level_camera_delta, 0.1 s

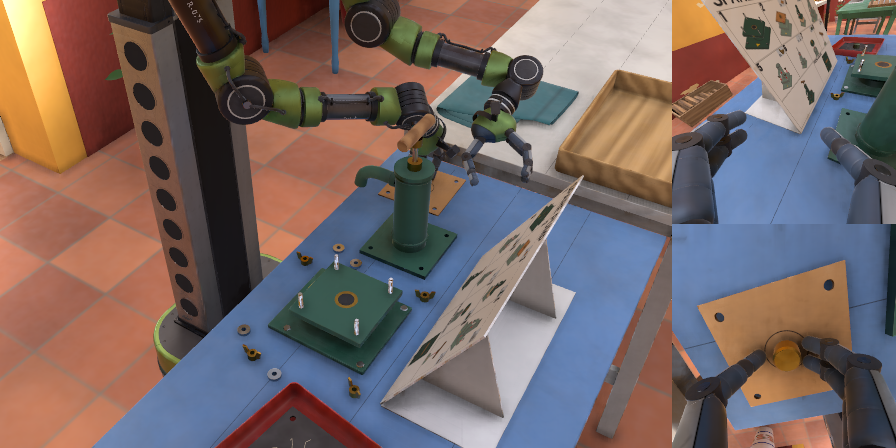R 186 956 1284, 0 100 -1, -67 0 -74, 40, tips 0 -29 146, 12 28 147, -12 28 146. L 313 834 1132, 0 43 -90, -97 21 10, 81, tips 0 49 145, 12 -49 146, -12 -48 147. Base. Camera 1737, -1 64 76, 100 1 0

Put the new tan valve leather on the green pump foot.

R498501499500500500494t500505500i500494500m500495500 L500500500500500500501t500499500i500500500m500500499 B500500500
